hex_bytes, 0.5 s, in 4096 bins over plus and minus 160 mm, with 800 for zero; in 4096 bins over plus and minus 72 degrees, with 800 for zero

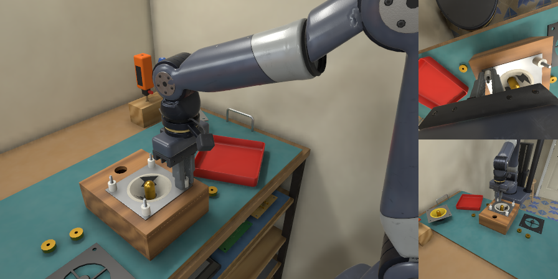R -51 410 498, 0 100 -1, -64 0 -77, 16. Camera 511, 0 53 85, 100 0 0

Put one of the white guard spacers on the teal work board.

8038006C38028038E9FFB
